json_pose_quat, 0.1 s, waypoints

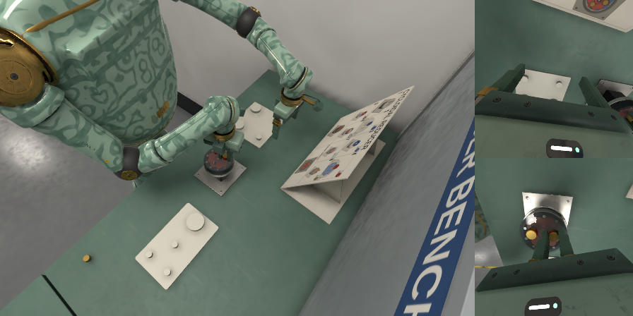R 360 -16 115, 0 0 -100, 100 6 0, 19. L 493 186 112, 0 0 -100, -27 -96 0, 108. Base. Camera 582 -405 806, -22 49 -84, 91 41 -1
{"right": {"position": [0.360, -0.016, 0.115], "rotation": [0.001, -0.685, -0.729, -0.001], "gripper": 0.019}, "left": {"position": [0.493, 0.186, 0.112], "rotation": [0.000, 0.991, -0.135, 0.001], "gripper": 0.108}, "base": [0.000, 0.000, 0.000]}

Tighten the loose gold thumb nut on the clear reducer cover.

{"right": {"rotation": [0.001, -0.904, -0.428, 0.000], "gripper": 0.009}, "left": {"rotation": [0.000, 0.992, -0.127, 0.001]}, "base": [0.000, 0.000, 0.001]}
